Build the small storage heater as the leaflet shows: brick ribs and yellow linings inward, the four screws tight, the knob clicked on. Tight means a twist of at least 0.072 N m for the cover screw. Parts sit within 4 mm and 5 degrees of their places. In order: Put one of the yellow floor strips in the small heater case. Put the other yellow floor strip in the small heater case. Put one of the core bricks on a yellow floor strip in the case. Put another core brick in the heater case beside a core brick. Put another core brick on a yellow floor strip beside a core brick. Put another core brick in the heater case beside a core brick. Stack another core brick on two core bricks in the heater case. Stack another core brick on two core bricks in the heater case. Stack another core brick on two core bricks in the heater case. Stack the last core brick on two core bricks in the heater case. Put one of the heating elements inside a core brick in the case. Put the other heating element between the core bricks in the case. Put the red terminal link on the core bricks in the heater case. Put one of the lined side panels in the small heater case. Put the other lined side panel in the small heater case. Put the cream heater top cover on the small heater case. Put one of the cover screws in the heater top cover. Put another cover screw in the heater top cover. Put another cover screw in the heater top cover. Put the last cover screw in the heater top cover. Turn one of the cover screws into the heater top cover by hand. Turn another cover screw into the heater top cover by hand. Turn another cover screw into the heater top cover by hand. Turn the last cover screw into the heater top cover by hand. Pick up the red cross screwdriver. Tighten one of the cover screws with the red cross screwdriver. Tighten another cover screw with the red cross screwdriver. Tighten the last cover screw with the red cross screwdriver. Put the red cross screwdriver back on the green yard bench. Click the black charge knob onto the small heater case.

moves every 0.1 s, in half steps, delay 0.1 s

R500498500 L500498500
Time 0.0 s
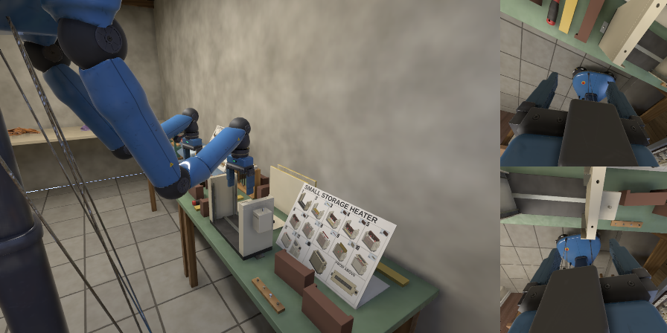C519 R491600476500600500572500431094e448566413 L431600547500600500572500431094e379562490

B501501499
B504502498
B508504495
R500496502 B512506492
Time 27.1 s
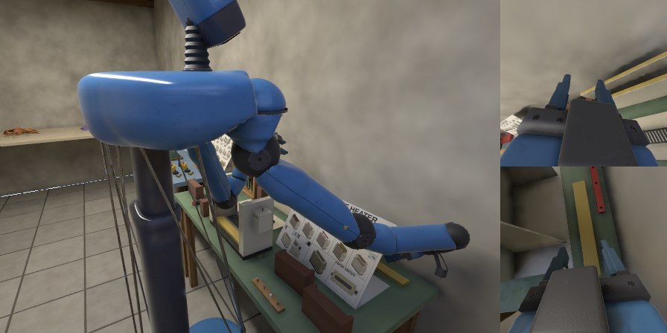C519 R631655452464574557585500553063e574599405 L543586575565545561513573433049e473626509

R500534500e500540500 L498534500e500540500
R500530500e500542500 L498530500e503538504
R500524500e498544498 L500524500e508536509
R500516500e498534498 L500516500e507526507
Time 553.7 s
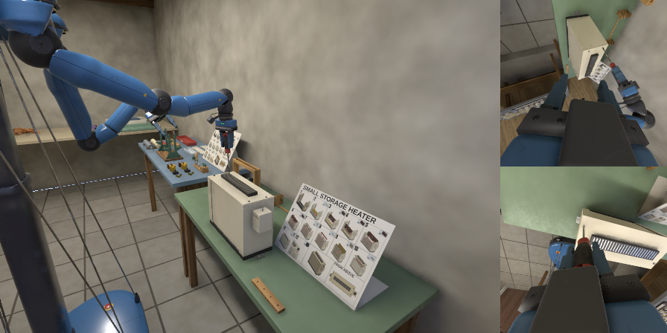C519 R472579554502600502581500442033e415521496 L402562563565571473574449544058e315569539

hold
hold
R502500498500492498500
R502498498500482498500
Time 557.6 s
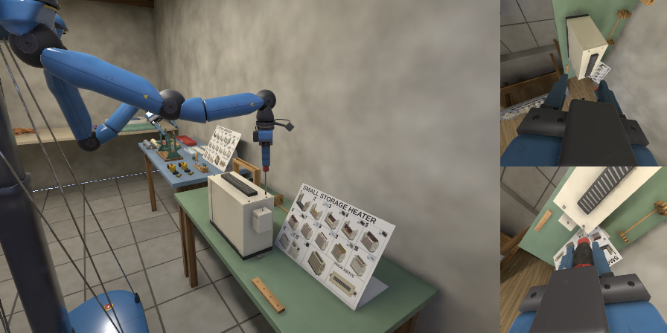C519 R516578485503600501504499600033e437520461 L403562563565571473574449544058e315569539

R500504500
R500506500500506498500
R500506498500538500500
R500506498502572500500
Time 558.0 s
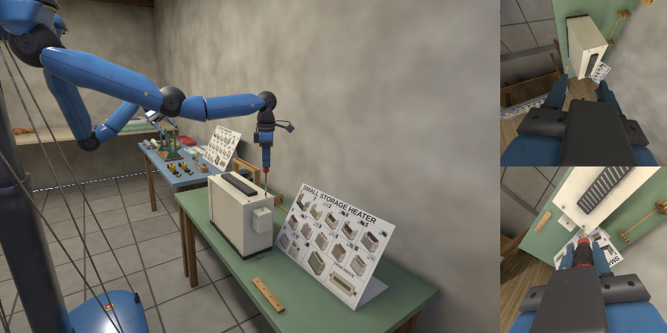C519 R516578486503600501509498600033e438518461 L402562563565571473574449544058e315569539

R500506498502586502500
R500506498502588502500
R498506498502588502500
R498506498502588502500
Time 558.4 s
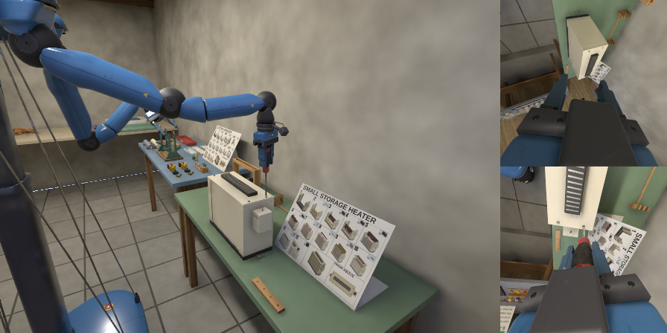C519 R515578485503600502567497574033e438519461 L402562563565571473574449544058e315569539

R498506498502590502500
R496506499502590502500
R496506501502588502500
R496506501502588502500
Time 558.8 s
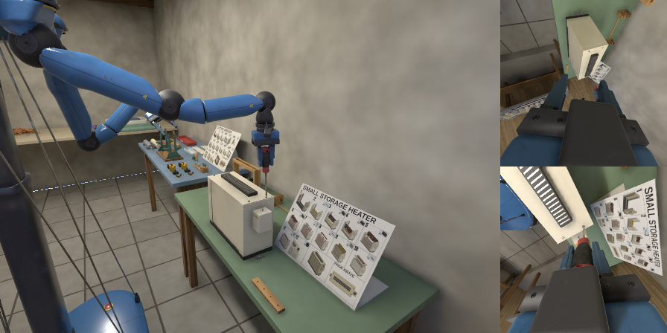C519 R515579485504600502599496516033e437520461 L402562563565571473574449544058e315569539

R496506501502590502500
R498506500502590502500
R498506500502588502500
R498506500502588502500
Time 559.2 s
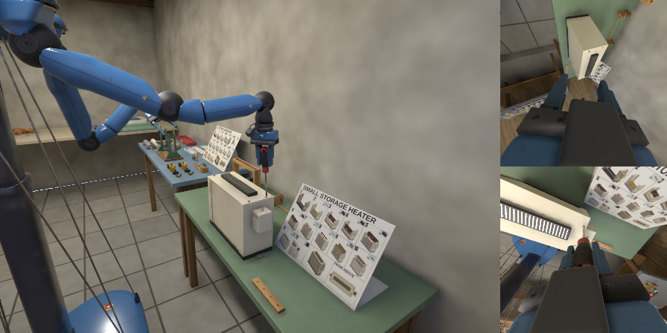C519 R514579486504600501587497451033e436521461 L402562563565571473574449544058e315569539

R500500502504588501500
R500500502504584501500
R500500502502552500500
R500500500500518500500
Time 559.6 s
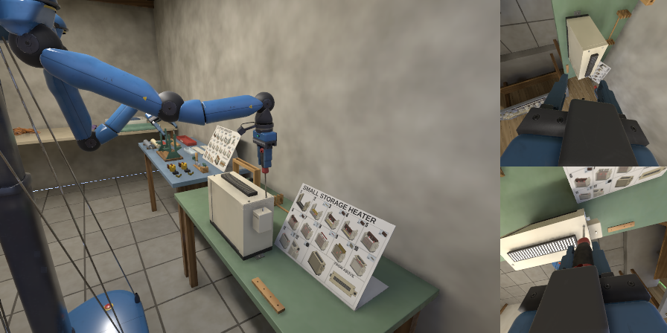C519 R514579486504600501543499410033e436521461 L402562563565571473574449544058e315569539

hold
hold
R502500500500492500500
R502496498500480500500
